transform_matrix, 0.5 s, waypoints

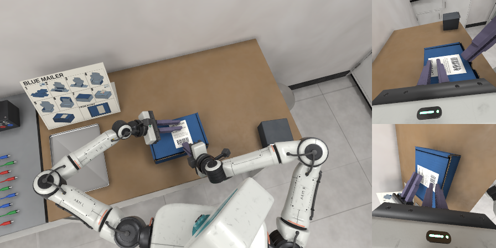R 393 99 107, 52 43 -74, -69 -30 -66, 8. L 488 144 97, 35 -76 -54, -92 -40 -4, 18. Base. Camera 72 76 1181, 36 3 -93, 10 -100 1
right matrix: 0.506 -0.690 0.518 0.393 -0.852 -0.303 0.427 0.099 -0.138 -0.657 -0.741 0.107; gripper: 0.008
left matrix: 0.187 -0.916 0.355 0.488 -0.508 -0.399 -0.763 0.144 0.841 -0.038 -0.540 0.097; gripper: 0.018
base: 0.000 0.000 0.000

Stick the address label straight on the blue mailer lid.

right matrix: 0.402 -0.743 0.535 0.423 -0.916 -0.322 0.241 0.114 -0.007 -0.587 -0.810 0.115; gripper: 0.009
left matrix: 0.198 -0.918 0.344 0.486 -0.523 -0.396 -0.755 0.145 0.829 -0.030 -0.558 0.087
